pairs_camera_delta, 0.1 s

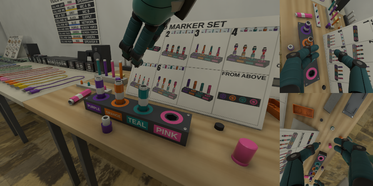R 313 -104 137, 1 91 42, 2 42 -91, 39, tips 0 -29 145, 12 28 146, -12 28 146. L 8 -96 251, -20 31 93, 59 -71 37, 39, tips 0 29 145, 12 -28 146, -12 -27 146. Base. Head 40 25. Camera 204, 0 -91 -42

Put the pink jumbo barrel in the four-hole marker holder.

R: position x=+0 y=+0 z=+0 rotation rx=-0.1 ry=+0.0 rz=+0.0 grip=+1 thumb thumb_x=+0 thumb_y=+0 thumb_z=+0 index index_x=+0 index_y=+0 index_z=+0 middle middle_x=+0 middle_y=+0 middle_z=+0 | L: position x=-20 y=-21 z=+24 rotation rx=-8.0 ry=-2.8 rz=-14.5 grip=+1 thumb thumb_x=+0 thumb_y=+0 thumb_z=+0 index index_x=+0 index_y=+0 index_z=+0 middle middle_x=+0 middle_y=+0 middle_z=+0 | base forward=+0 left=+0 turn_left=+0.0 | head pan=-0.1 tilt=+0.0
